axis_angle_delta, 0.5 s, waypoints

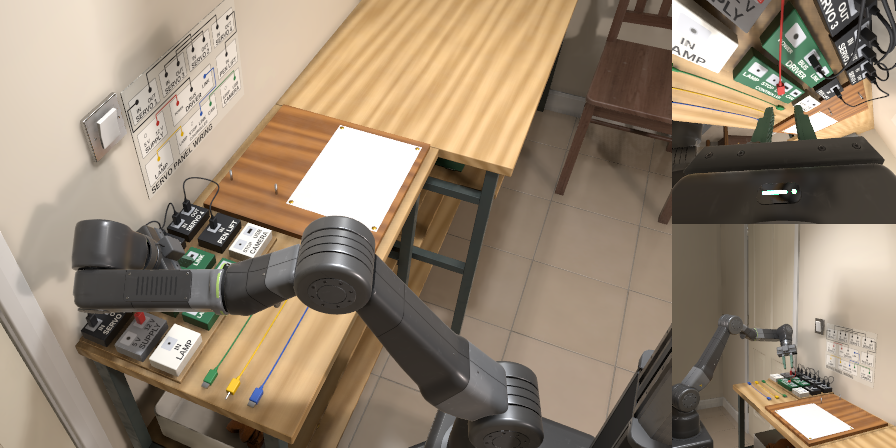R 640 15 117, -19 -57 -80, 80 -56 22, 29. Base. Camera 99 615 1045, 27 -63 -72, -91 -40 1

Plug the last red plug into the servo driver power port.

position: -0.7 -2.5 -4.9; rotation: -0.25 0.90 0.34 20.6
base: 0.0 0.0 0.0
